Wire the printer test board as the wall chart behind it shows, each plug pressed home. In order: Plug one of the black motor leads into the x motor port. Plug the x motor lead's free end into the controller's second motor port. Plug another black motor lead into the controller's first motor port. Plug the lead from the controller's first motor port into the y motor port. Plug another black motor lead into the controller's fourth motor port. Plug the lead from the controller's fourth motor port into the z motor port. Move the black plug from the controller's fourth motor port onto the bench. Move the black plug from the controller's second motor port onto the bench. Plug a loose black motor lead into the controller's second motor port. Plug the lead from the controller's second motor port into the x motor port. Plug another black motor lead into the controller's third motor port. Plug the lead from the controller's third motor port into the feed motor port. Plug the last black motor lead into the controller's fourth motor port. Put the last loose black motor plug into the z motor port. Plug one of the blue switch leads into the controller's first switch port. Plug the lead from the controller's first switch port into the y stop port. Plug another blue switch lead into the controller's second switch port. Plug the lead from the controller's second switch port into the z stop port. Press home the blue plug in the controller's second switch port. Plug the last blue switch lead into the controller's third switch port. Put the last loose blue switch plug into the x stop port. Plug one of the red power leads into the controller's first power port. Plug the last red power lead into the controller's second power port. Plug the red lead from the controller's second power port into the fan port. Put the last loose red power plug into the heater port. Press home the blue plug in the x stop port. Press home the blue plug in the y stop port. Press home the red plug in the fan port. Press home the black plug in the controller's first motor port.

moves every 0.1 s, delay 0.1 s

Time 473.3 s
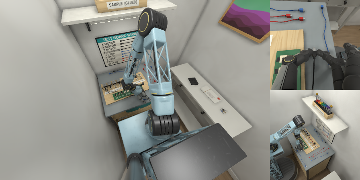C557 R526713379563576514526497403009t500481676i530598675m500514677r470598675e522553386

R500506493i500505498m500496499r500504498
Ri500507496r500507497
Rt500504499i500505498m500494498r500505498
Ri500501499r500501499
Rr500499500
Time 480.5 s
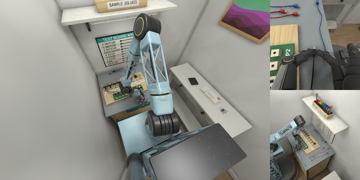C557 R523716375564575513523498403010t500480676i530606671m500513677r470600674e518557388

Rt500504499i500494503m500494498
Rt500503499i500497501m500496498r500501500
Rt500502499i500502499m500497499r500505498
Ri500506497r500508496
Ri500507496r500507496
Ri500505497r500506496
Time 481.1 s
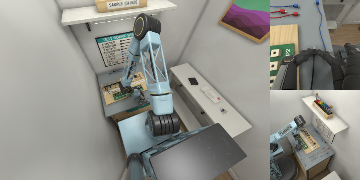C557 R523716375564575513523498403011t500480676i530604672m500514677r470604672e518557388

hold
Ri500503498r500503498
hold
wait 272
Rt500501500m500498499
R500500499t500501500m500499500
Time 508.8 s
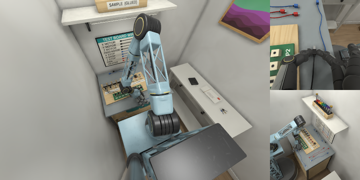C557 R523716375564575513523498403011t500480676i530610668m500514677r470610668e518557388

Rt500499500m500501500
hold
Rt500498500m500501500
Rm500502500
Rt500495500i500502499m500506500r500502499
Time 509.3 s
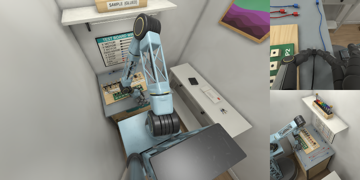C557 R523716374564575513523498403014t500478676i530610668m500515678r470610668e518557388

Ri500508494m500508500r500508494
Ri500511492r500511492
Ri500510492r500510492
R500499500i500507494r500507494
R499492499500500501500r500504497
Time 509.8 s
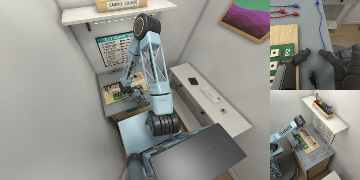C557 R523716374564575513523498403026t500474676i530620661m500523678r470620661e518557388

R498484499499500503500r500503498
R496473501498499505500i500501499
R495466504498498508500i500501499
R496462506498498511500
R497463506497498513500e543452459
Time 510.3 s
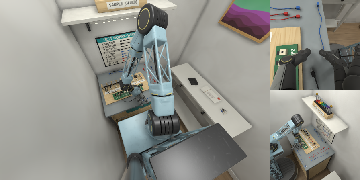C557 R521706375559580513524498403027t500474676i530624657m500524678r470625657e524544380

R498465509496497514500
R498467512496497514500
R496468514496497514500
R495470515496497514500e529469455
R495475516497497514500e519475460
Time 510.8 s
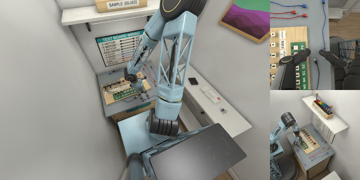C557 R518686380536593510530498405027t500474676i530625657m500524678r470625657e547519353

R496480515497498512500
R496486512498498509500
R498491509499499506500
R499495504
hold
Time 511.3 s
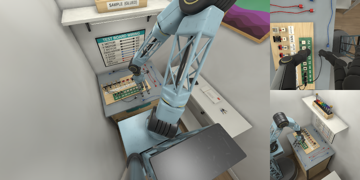C557 R516679386521598507533500406027t500474676i530625657m500524678r470625657e553514344

hold
hold
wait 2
R500501499499500500500
hold
hold
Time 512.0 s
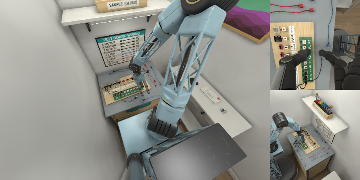C557 R516679386520598506533499406027t500474676i530625657m500524678r470625657e554514344

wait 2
R499500500
R499501499500502501500
R498501497500504501500
R498501496500506502500
R497502495499507502500
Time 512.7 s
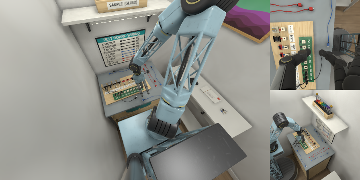C557 R515679385519598506530500405027t500474676i530625657m500524678r470625657e554514344

R497502494499509503500e498500499
R496503493499511503500
R495503492499513503500
R494503492498514504500
R494503492498516504500
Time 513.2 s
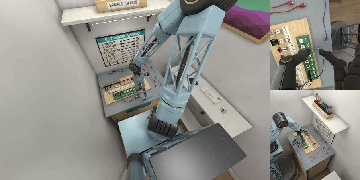C557 R514680382515599502513499401027t500474676i530625657m500524678r470625657e553514344

R493503492498518504500e497499499
R491503491498519505500
R490503491498521505500
R490503491498522505500
R489503492498524505500
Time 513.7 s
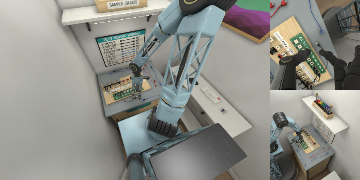C557 R509681377507600495480496402027t500474676i530625657m500524678r470625657e552514344

R488502493497526505500e498499500
R488502494497527505500
R487502495497528505500
R487502496497530504500
R487501497496531504500
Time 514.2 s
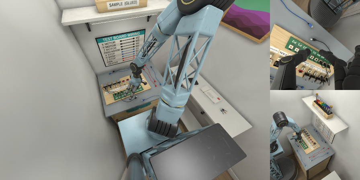C557 R503683374495599490438489422027t500474676i530625657m500524678r470625657e551514344

R487501499496532505500
R488501501496534505500e499500500
R489501503496535504500
R489501505496536504500
R490501508496537504500
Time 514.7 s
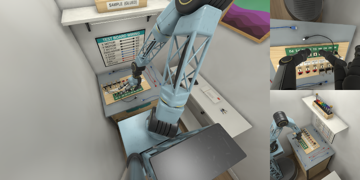C557 R496683374482598490406480472027t500474676i530625657m500524678r470625657e549514344

R492500510495539504500
R493500512495540504500
R496501514496540504500
R499501515496540504500
R501501516495541504500
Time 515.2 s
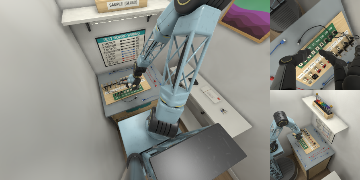C557 R492684379472596499412474541027t500474676i530625657m500524678r470625657e549514344

R504502517495542503500
R507502518495543503500
R510502518495543503500
R513502517496543503500
R516503516496542503500
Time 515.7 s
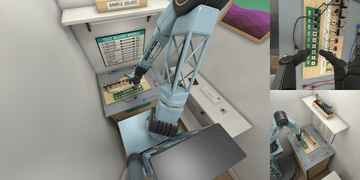C557 R494685389471595513468478592027t500474676i530625657m500524678r470625657e548514345

R518503514496542503500
R521503513496543503500
R523503511497543502500
R525503509497542502500e496499499
R527503507498542502500
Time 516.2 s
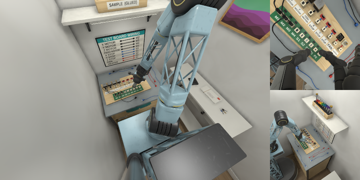C557 R506687397482595526551486585027t500474676i530625657m500524678r470625657e546514345

R527503505498541502500
R523502503498540501500
R517501501499538501500
R510500500501536501500
R505500499501533501500e497502504
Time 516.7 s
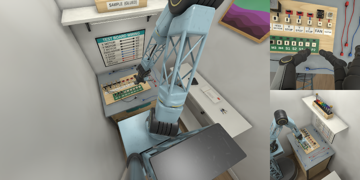C557 R518688399499595530595492530027t500474676i530625657m500524678r470625657e544514345

R499498498502530501500
R494497497502527501500e494502503
R492497496502526501500
R492497495502525501500e495502504
R491497493502523500500e496502504
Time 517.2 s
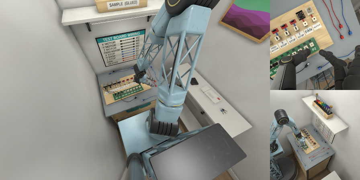C557 R517687397512595530597495477027t500474676i530625657m500524678r470625657e541514346

R491496491502521500500e497502504
R491496490502520500500
R492496490502520500500e496502503
R493496489502519500500
R494496489502518500500e498502503
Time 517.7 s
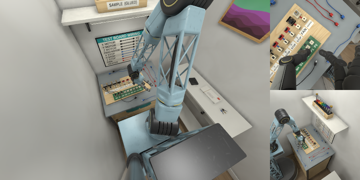C557 R513685393522594527584496445027t500474676i530625657m500524678r470625657e539515347

R493496489502516500500
R494497489502515499500e497502504
R495497489501514499500
R496497489501513499500e499502503
R495496490501511500500
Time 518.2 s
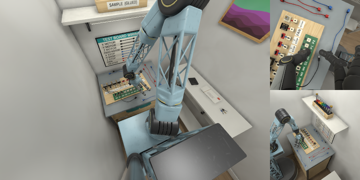C557 R510683387530593523564498423027t500474676i530625657m500524678r470625657e537516348

R496497490501510499500
R497497491501509499500e498501502
R497498492501508499500
R499498494500506499500
R499498495500505500500
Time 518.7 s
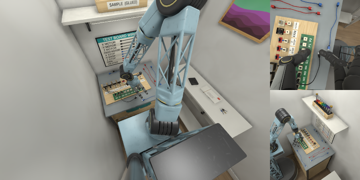C557 R508681382535592520549500413027t500474676i530625657m500524678r470625657e536516348

R498498496500504500500e501501502
R499499497500503500500
R500500498
R500500499
hold
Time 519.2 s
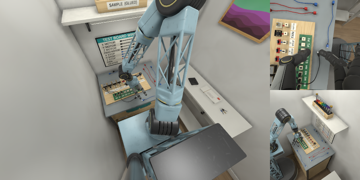C557 R508680380536592517543500410027t500474676i530625657m500524678r470625657e536516349

hold
hold
hold
R496505495502499498500t500501500
R492510489503497496500t500504499i500499502m500496499r500499501
R487516482504495493500t500501500i500500501m500499500r500500499e476518525
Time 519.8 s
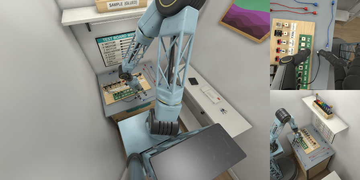C557 R506682379538591519544500410026t500474676i530625657m500524678r470625657e532518351

R486520479505493492500
R487525479506492491500r500502498
R488528480507492490500i500500499r500505496
R490530483507492490500i500502498
R494531487507492490500i500504497r500502498e444547529
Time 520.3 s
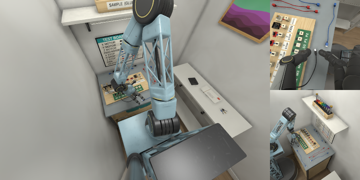C557 R501693369548581533556501417024t500475676i530622660m500522678r470624658e509534367

R498531493507491490500
R500531498507491490500i500502498
R503529501506493491500
R505526502506494493500
R505520502504495495500
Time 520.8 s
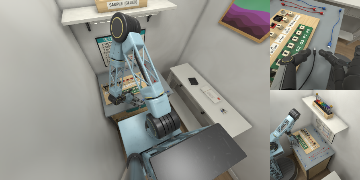C557 R500707367554569548566500425024t500475676i530625657m500522678r470625657e489554376

R504514502503496496500
R503507502
hold
R500500500500500500500
hold
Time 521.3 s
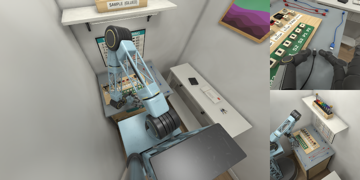C557 R502713368555564554570500429024t500475676i530625657m500522678r470625657e480565378

hold
hold
hold
hold
R499505500502500498500
R499509500503500497500
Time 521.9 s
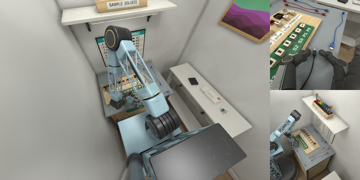C557 R502714368555564554570500429024t500475676i530625657m500522678r470625657e480565378

R499511500e490519505
R500509501t500502500m500499500
R501507500t500502499i500499501m500497499
R499505500t500508498i500495504m500489497r500495504
R499503499t500501500i500499500m500499500r500500499
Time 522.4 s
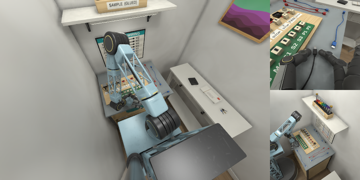C557 R502718368557561555570500429022t500476676i530625657m500521677r470625657e475572379

Rt500506498i500498502m500493498r500498502
Rt500497501i500503497m500505502r500503498
Rt500499501m500502502
Rt500501500i500501499m500499500
R501500500t500508498i500497503m500487495r500497503
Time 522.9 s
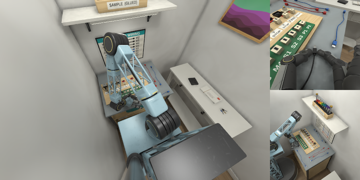C557 R501719368557561556570500429016t500479675i530624657m500519678r470625657e475573380

Rt500514495i500494505m500478490r500493506
Rt500515494i500492506m500479490r500491507
Rt500510497i500492506m500486495r500492506
Rt500505499i500492506m500493498r500492506
R500500499i500492505r500492505
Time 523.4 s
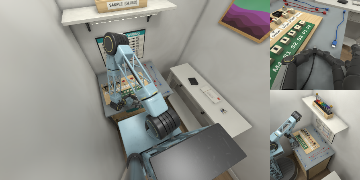C557 R502719368557561556570500429009t500482675i530615665m500514676r470615665e475573380

Ri500492505m500492497r500492505
R501500499t500506498i500492505m500491497r500492505
Rt500508497i500492505m500488496r500492505
R501497498500501500500t500506498i500492504m500490497r500492504
R501494497499502501500i500491504m500491497
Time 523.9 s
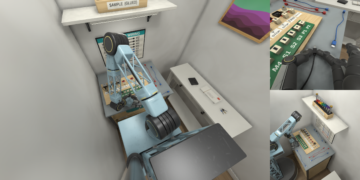C557 R502719368557561556570500429009t500482675i530604672m500514677r470603672e475573379

R501488496498505502500i500493503r500496502
R502484495497508503500r500496502
R503481497496512505500t500507498m500490496
R504480501496513506500
R506482506496512506500t500509497m500487495r500499500
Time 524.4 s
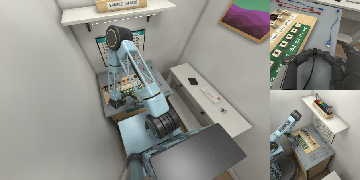C557 R503713366559565547562500421009t500482675i530595676m500514677r470595676e483563379

R506486508496509505500t500507497m500489495r500499500
R504492506497505503500t500506498m500491497
hold
R500500500
Rm500490496
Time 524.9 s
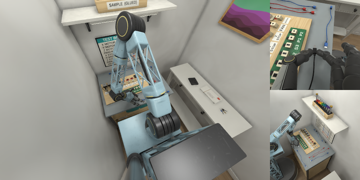C557 R504707368560572535551500414009t500482675i530594676m500515677r470594677e496552378

hold
hold
R502496505499500503500
R505492511497500505500
R508486518495501509500m500489495
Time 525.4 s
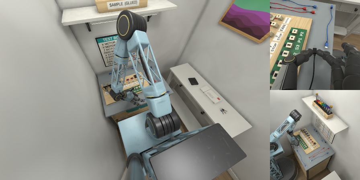C557 R505706369558573535551500414009t500482675i530594676m500515677r470594677e498551378

R509482522493501512500m500490496e559463487
R508481524492501513500m500489495r500501500
R508483524492500513500t500507497m500489496
R503486524492500513500t500508497m500487495
R500488523492498512500t500510496m500484493
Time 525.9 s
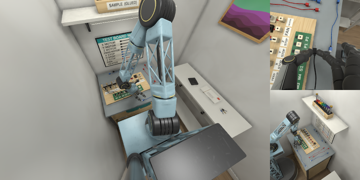C557 R508698381541589522550499414009t500482675i530594676m500514677r470595676e529532369

R499488522492494510500t500508496m500486494r500499500
R497488521493490509500t500510496m500485493
R496489520493489508500t500511495m500482492
R497491519493489508500t500513495m500480491
R497491520493489508500t500515494m500477489
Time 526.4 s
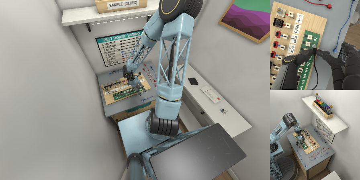C557 R506692392524596515563496423008t500482675i530594676m500514677r470594677e546526363

R495492520494488508500
R494493519494488507500e533508502
R493495518494489507500
R493496517493489507500
R492497516493488507500
